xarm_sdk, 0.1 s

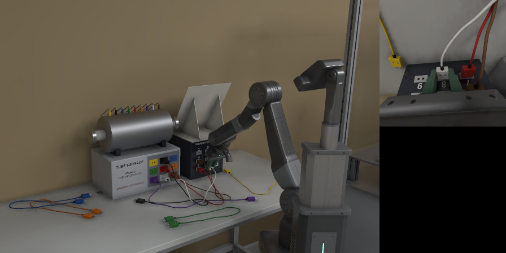R 566 308 61, 42 28 -86, -57 82 0, 24. Base. Camera -1393 466 781, 97 -3 -25, -2 -100 1
arm.set_servo_cartesian([566.5, 307.7, 60.5, -179.9, 30.2, -145.5])
arm.set_gripper_position(186)
base.move(0.0, 0.0, 0.0)

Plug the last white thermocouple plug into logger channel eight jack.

arm.set_servo_cartesian([566.0, 306.9, 60.5, -179.8, 30.2, -145.4])
arm.set_gripper_position(302)
base.move(0.2, 0.2, 0.0)
